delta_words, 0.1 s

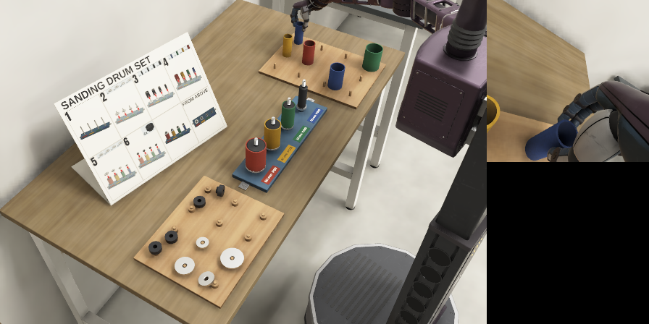R 188 1038 1556, 0 100 0, -56 0 83, 26, tips 12 19 105, 20 58 105, 5 58 105, -8 34 55, -18 33 50. Base. Camera 1107, 0 74 67, 100 0 0

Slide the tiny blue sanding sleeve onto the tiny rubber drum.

R right 0 close 18t502518495i499491498m500492497r500500498l501500498 B500500500
